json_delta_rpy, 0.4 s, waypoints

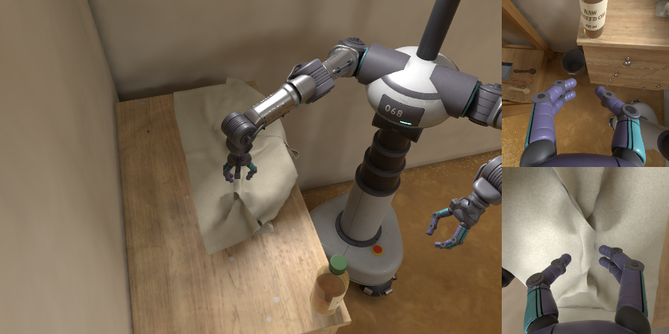R 460 -275 933, 1 -1 -100, 54 -84 1, 30, tips 0 -22 96, 8 20 97, -8 20 97. L 453 182 1038, 56 -33 -76, -65 -74 -15, 21, tips 0 16 96, 8 -15 97, -8 -16 97. Camera 1003 78 1790, -54 -32 -78, -51 86 0

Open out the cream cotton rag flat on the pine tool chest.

{"right": {"position": {"x": -3.7, "y": 6.8, "z": -4.0}, "rotation": {"roll": -0.3, "pitch": -0.1, "yaw": -14.4}, "grip": 0.30, "thumb": {"thumb_x": 0.0, "thumb_y": 2.9, "thumb_z": 0.3}, "index": {"index_x": 0.0, "index_y": -2.0, "index_z": -0.5}, "middle": {"middle_x": 0.0, "middle_y": -2.5, "middle_z": -0.5}}, "left": {"thumb": {"thumb_x": 0.0, "thumb_y": 0.4, "thumb_z": 0.4}, "index": {"index_x": 0.0, "index_y": 0.1, "index_z": 0.2}, "middle": {"middle_x": 0.0, "middle_y": -0.2, "middle_z": 0.1}}}
